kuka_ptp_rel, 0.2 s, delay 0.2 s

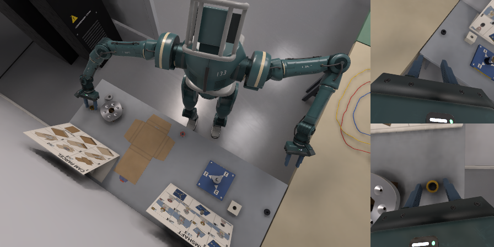R joints 59 85 -125 52 22 34 -104, 305 -724 18, 59 -2 -81, -3 -100 1, 53. L joints 70 113 -97 121 -129 23 42, 367 516 185, 70 9 -70, 13 -99 0, 45. Torso joints 507. Base. Camera 598 80 1304, -26 -13 -96, -27 96 -5

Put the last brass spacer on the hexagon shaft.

R: PTP_REL {A1 -0.09, A2 -0.02, A3 0.05, A4 0.01, A5 0.14, A6 -0.03, A7 -0.11}
R: GRIP(13.5)
